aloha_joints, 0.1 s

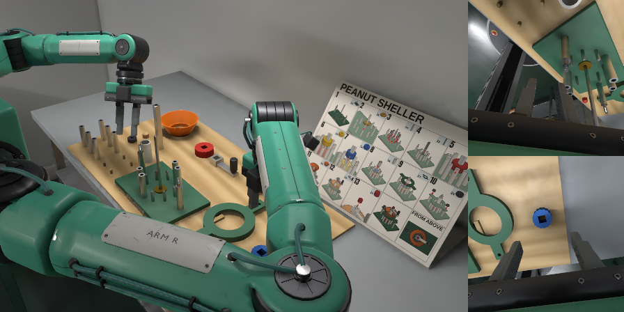R joints 89 73 -85 118 -88 94 -125, 483 -381 150, 0 0 -100, -17 -98 0, 70. L joints 83 35 -80 104 112 -92 102, 488 84 158, -37 -23 -90, 52 -85 0, 28. Torso joints 627. Camera -71 -777 723, 63 55 -54, 66 -75 1
[1.452, 0.618, -1.391, 1.818, 1.950, -1.613, 1.777, 0.25, 1.547, 1.279, -1.477, 2.063, -1.542, 1.635, -2.182, 0.64, 0.627]

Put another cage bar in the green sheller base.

[1.447, 0.668, -1.381, 1.784, 1.956, -1.698, 1.597, 0.25, 1.546, 1.279, -1.477, 2.063, -1.543, 1.634, -2.182, 0.64, 0.627]
